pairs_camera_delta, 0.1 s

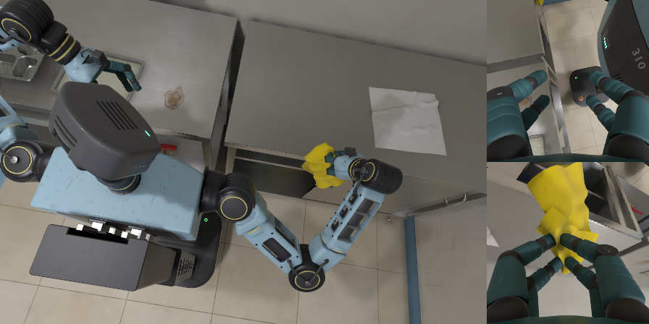R 270 -4 831, -15 -17 97, -97 24 -11, 0, tips 18 -18 129, 19 -3 128, -19 2 132, -19 -14 131. L -284 -154 661, 49 48 73, -36 87 -33, 49, tips 19 33 131, 19 -33 131, -19 -33 131, -19 33 131. Camera 1822, 9 -35 -93

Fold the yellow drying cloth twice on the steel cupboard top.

R: position x=+9 y=-34 z=-65 rotation rx=+12.9 ry=-2.9 rz=+1.8 thumb thumb_x=+0 thumb_y=+15 thumb_z=-6 index index_x=+0 index_y=-21 index_z=-15 middle middle_x=+0 middle_y=-30 middle_z=-21 ring ring_x=+0 ring_y=+30 ring_z=-17 | L: position x=+10 y=-24 z=+27 rotation rx=+1.0 ry=+0.7 rz=-2.3 grip=+1 thumb thumb_x=+0 thumb_y=+0 thumb_z=+0 index index_x=+0 index_y=+0 index_z=+0 middle middle_x=+0 middle_y=+0 middle_z=+0 ring ring_x=+0 ring_y=+0 ring_z=+0
